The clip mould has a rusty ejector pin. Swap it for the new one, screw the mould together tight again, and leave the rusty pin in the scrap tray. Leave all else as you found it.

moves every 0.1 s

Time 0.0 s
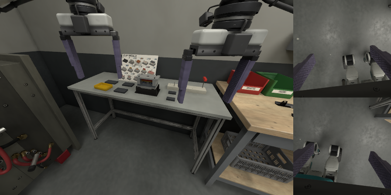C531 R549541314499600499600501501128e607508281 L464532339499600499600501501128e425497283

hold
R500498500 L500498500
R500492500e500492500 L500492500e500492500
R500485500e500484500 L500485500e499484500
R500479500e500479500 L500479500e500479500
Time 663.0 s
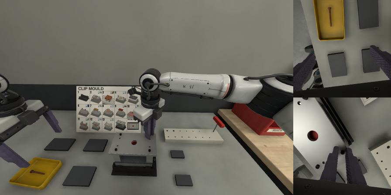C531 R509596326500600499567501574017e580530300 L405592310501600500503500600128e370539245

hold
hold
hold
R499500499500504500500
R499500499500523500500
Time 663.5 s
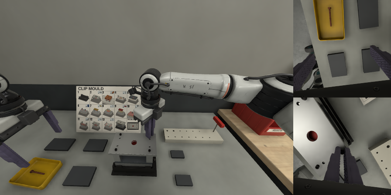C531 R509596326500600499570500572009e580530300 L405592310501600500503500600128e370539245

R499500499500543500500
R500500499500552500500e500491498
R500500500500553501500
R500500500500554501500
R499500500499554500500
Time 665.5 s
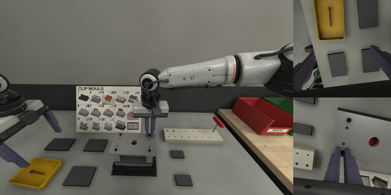C531 R508597326500600501400500508009e576512295 L405592310501600500503500600128e370539245

R499500499500554500500
R499500499499554500500
R499500499499553500500
R499500499500553500500e490486493
R499500499500554500500
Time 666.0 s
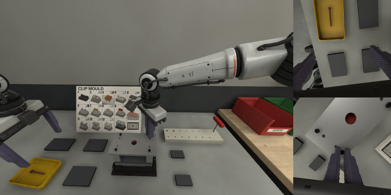C531 R508596326501600500455500590009e572506292 L404592310501600500503500600128e370539245

R499500499500554500500
R499500499500550500515
R499500499500531500508
hold
hold
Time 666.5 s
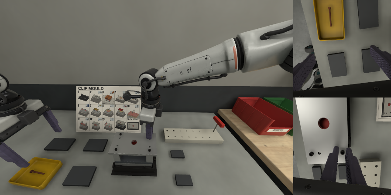C531 R509596326501600499523500597024e569501290 L405592310501600500503500600128e370539245

hold
hold
hold
hold
hold
R500500500500477500500
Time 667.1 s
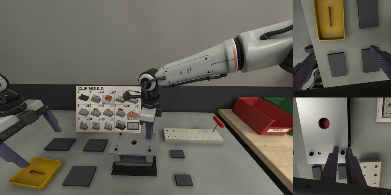C531 R509596326501600500518500598017e569501290 L405592310501600500503500600128e370539245

R500500500500454500500
R501501501500447500500
R501501501500446500500
R500500500500446500500
R500500500500446500500
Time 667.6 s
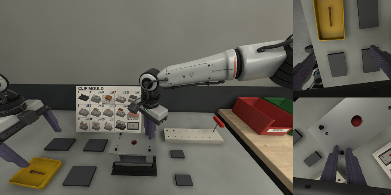C531 R508596326501600500425500567017e574508293 L405592310501600500503500600128e370539245

R500500501500446500500
R500500501500446500500e503509504
R500500500500445500500
R500499500500445500500
R500500500500446500500
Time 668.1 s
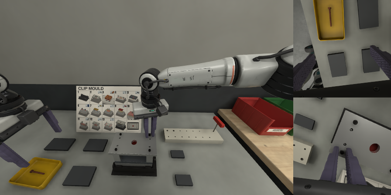C531 R508596325500600501405501469017e576514296 L405592310501600500503500600128e370539245

R500500500500446500500
R500500500500446500500
R500500500500446500500e502507502
R499500500500446500500
R499500500500446500500
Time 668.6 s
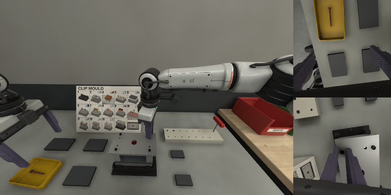C531 R509596325500600501478501402017e578519298 L405592310501600500503500600128e370539245

R500500500500446500500
R501500500500446500500
R501500500500446500500e502506502
R500501500500445500500
R500500500500445500500
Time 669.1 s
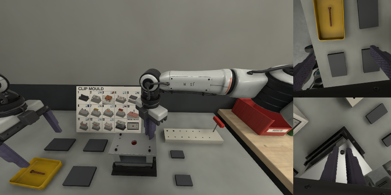C531 R510597326499600500574501432017e579524299 L405592310501600500503500600128e370539245

R500500500500446500500
R500500500500446500500
R501500500500446499500e498503501
R500500500500446499500
R499500500500446500500
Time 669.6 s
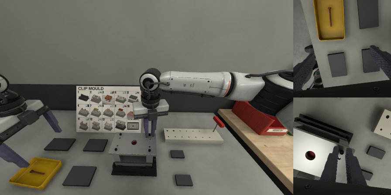C531 R510596326500600499596501529017e580527299 L405592310501600500503500600128e371539245

R500500500500446500500
R500500500500449500500
R500500500500468500500
hold
hold
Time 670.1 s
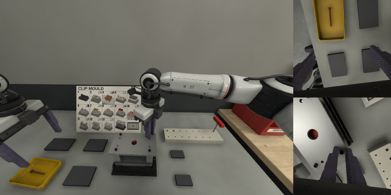C531 R509596327500600499563501577017e580530300 L405592310501600500503500600128e370539245

R500500500500500499483
hold
hold
hold
hold
hold
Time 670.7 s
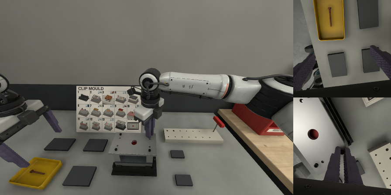C531 R509596327501600499563501578009e579530300 L405592310501600500503500600128e370539245

R500500500500504500500
R500500500500524500500
R500500500500544500500e502493498
R500500500500552500500
R500500500500554500500
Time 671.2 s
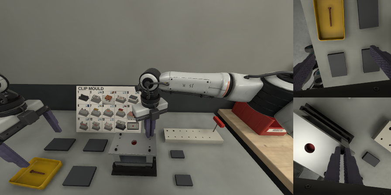C531 R510596326500600499591501542009e579528300 L405592310501600500503500600128e370539245

R500500500500554500500
R500500500501554500500
R500500500501555500500e499491498
R500500500500555500500
R500500500500554500500
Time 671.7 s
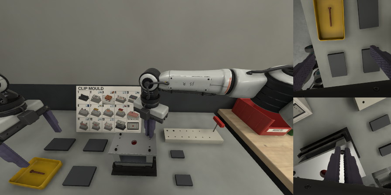C531 R510596326499600500582501443009e579524299 L405592310501600500503500600128e370539245

R500500500500554500500
R500500500500554500500
R500500500500554501500e500489497
R500500500500554500500
R500500500500555500500
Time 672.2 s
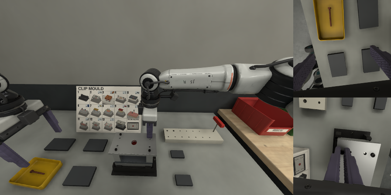C531 R509596325499600500492500400009e578520298 L405592310501600500503500600128e370539245

R500500500500555500500
R500500500501554500500
R500500501500554500500
R500500501500554500500
R500501501500554499500e494488496
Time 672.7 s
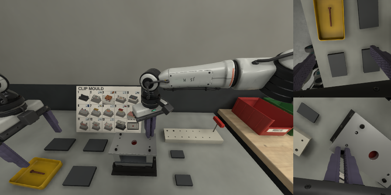C531 R508596325500600501410500456009e577516297 L405592310501600500503500600128e370539245

R500501501500554499500
R500501501501555500500
R500501500501555500500
R500500500500554500500
R500500501500554499500
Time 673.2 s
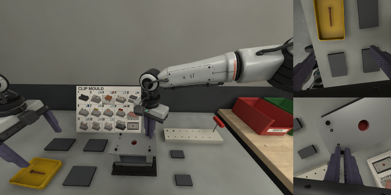C531 R508596326501600500423500564009e575510294 L405592310501600500503500600128e370539245

R500500501500554499500e490486494
R500500501500554500500
R500500501500554500500
R500500501500551500514
R501500501500532500508
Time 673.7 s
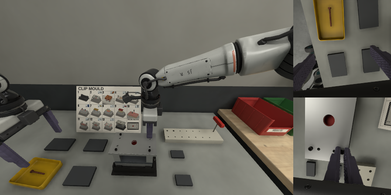C531 R509597327501600499514501599009e570503291 L405592310501600500503500600128e370539245

hold
hold
hold
hold
hold
hold
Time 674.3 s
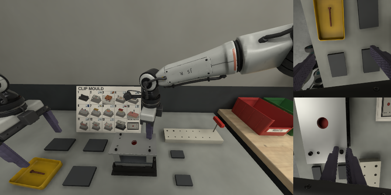C531 R509597327501600499523501597017e570502290 L405592310501600500503500600128e370539245

R500487500
R503474501500497500540
R517476505500483500540
R533486509500467500540
R544496512500458500540
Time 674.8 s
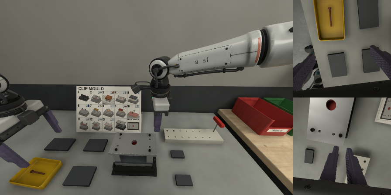C531 R517588329501600499497501600018e578501289 L405592310501600500503500600128e371539245

R547500514500455500540
R548501514500454499540
R548501514500454499540e534513494
R548502514500454500524e532513492
R548503513500454500500
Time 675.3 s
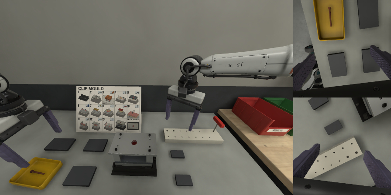C531 R545588337500600500417500555102e599509286 L405592310501600500503500600128e370539245

R547502513500454499500
R547502514501454499500
R546502514501454500500
R546502514500454500500
R547501515500454499500e514510493
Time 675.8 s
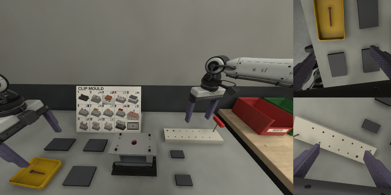C531 R569589343500600501402500479102e612518281 L405592310501600500503500600128e370539245

R547502514500454499500e512508493
R547502515500454499500
R547503516500454500500
R548503516500454500500
R547503515501455499500
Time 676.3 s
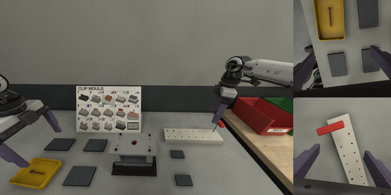C531 R596590351499600500454500411102e617524280 L405592310501600500503500600128e370539245

R541506512501461499500
R532511508500469499500
R517515505500482499500
R504516503
R500510501
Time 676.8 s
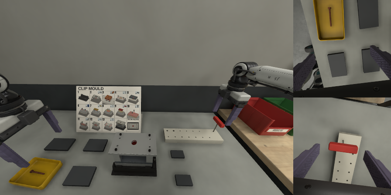C531 R610597355499600500498500400102e617529281 L405592310501600500503500600128e370539245

hold
hold
hold
hold
R499511499500499500500
R499522498
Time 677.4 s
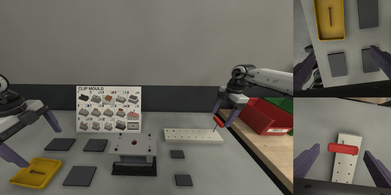C531 R610601354500600500499500400102e618530281 L405592310501600500503500600128e371539245

R500528498500499500500e503507498
R500528498
R499523499
R499516499
R500508500
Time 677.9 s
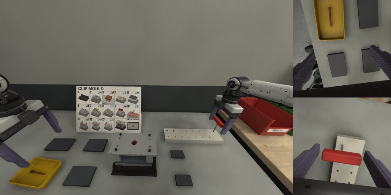C531 R610613354499600501500501400102e619534281 L405592310501600500503500600128e370539245

hold
R500500500
R499500500500500501460
R500500500500500500460
R500500500500500500460
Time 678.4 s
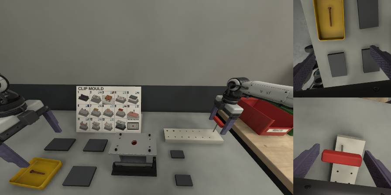C531 R610613354499600501500501400099e619535281 L405592310501600500503500600128e370539245

hold
R500500500500500500460
R500500500500500500490
R501500500500500500490
R500500500500500500490
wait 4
R501499500
R501498500
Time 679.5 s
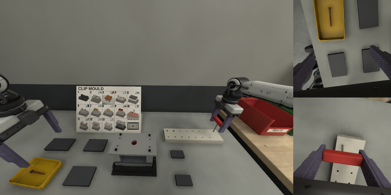C531 R610613354499600501500501400075e619535281 L405592310501600500503500600128e370539245

R500496500
R500495500
R500495500
R500494500
R500490500
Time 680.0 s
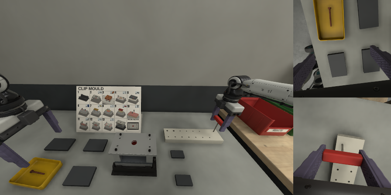C531 R610611354499600501500501400075e619534281 L405592310501600500503500600128e370539245

R500486499
R500483499
R500483500
R500489500
hold
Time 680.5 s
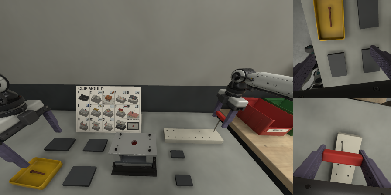C531 R610603354499600501500501400075e619531280 L405592310501600500503500600128e370539245

hold
hold
hold
R488496497500493500500
R474490493500484500500
R462485490500478500500
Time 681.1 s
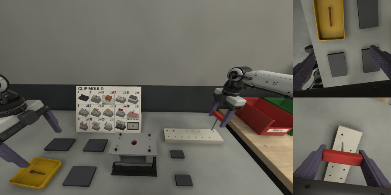C531 R602600352499600501516501401075e619530279 L405592310501600500503500600128e370539245

R455483488500474500500
R452483487499472500500e493489503
R452483488499471500500e490488505
R453484487499472501500e489489506
R453485486499472501500
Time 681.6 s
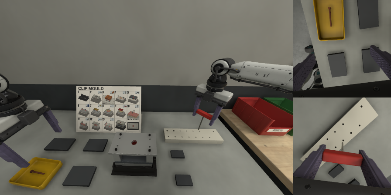C531 R576590345499600500564500423075e615523281 L405592310501600500503500600128e370539245

R453484487500472500500
R453484488500472500500
R453484488499472501500
R452483488499472501500
R451483488500471500500e475488511
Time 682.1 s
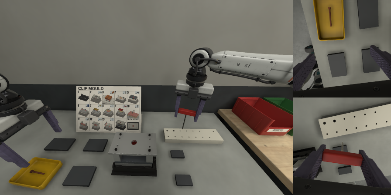C531 R553582339499600499593500463075e605519287 L405592310501600500503500600128e370539245

R451483487500471500500
R451482487500472500500
R453482486500472501500
R453482486500472501500
R454483487500473500500
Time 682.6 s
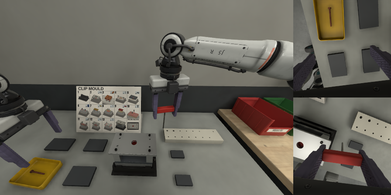C531 R523572332500600499597500523075e589514293 L405592310501600500503500600128e370539245

R459485488500476500500e467491505
R466488490500479501500
R477496494500485501500
R486504496500491500500
R493504498
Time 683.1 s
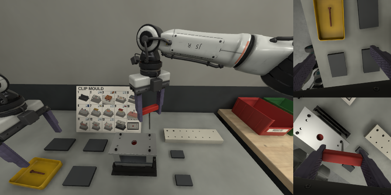C531 R509569328500600499587500550075e576512295 L405592310501600500503500600128e370539245

hold
R500500500
hold
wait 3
R500500501
hold
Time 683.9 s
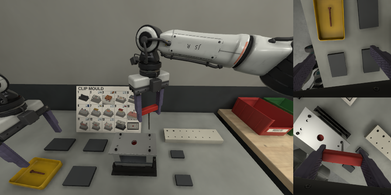C531 R509569328500600499586500550075e575512295 L405592310501600500503500600128e370539245

hold
hold
R502506496
R503513494500501500500
R502514495
R501512497
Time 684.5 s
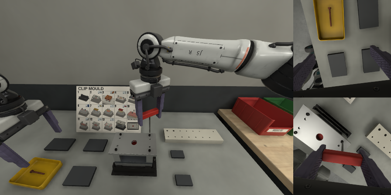C531 R510573326500600499587500550075e577514296 L405592310501600500503500600128e370539245

R500508499
R500504500
R500504500
R501505500500502500500
R501503500500508500500
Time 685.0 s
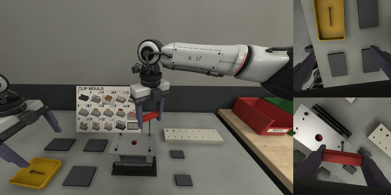C531 R510577326500600499587501549075e578515296 L405592310501600500503500600128e371539245

R501501500499513500500
R500499500499510500500
hold
hold
R500500500500522500500e499493497
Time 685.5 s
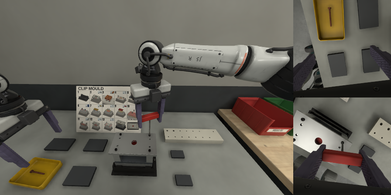C531 R510577326499600499593501537075e578515296 L405592310501600500503500600128e370539245

R500500500500543500500
R500500500500550499500
R500499500500551499500
R501499500500551500500
R501499500500551500500e498488495
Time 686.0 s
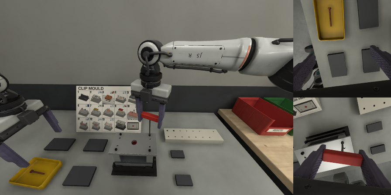C531 R510577326499600500586501449075e578510294 L405592310501600500503500600128e371539245

R501499500500551500500
R501500500500551499500
R501500500500550499500e495488494
R501499500499551500500
R501499500499551500500
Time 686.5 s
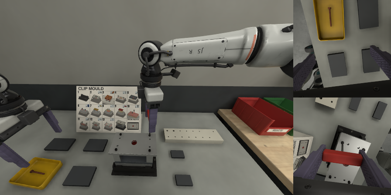C531 R510577325498600501505501400075e576504291 L405592310501600500503500600128e371539245

R501499500500551499500
R501499500500551499500e493486492
R501499500500551499500
R501499499500551499500
R501499499500551499500
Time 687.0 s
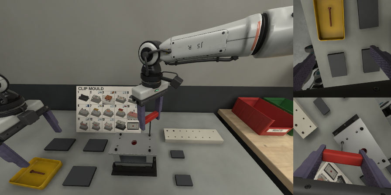C531 R509577325499600501426500432075e573498287 L405592310501600500503500600128e370539245

R501499499500551500500e491486490
R501499499500551500500
R501499499500551499500
R500499499500552499500
R500499499500553500500
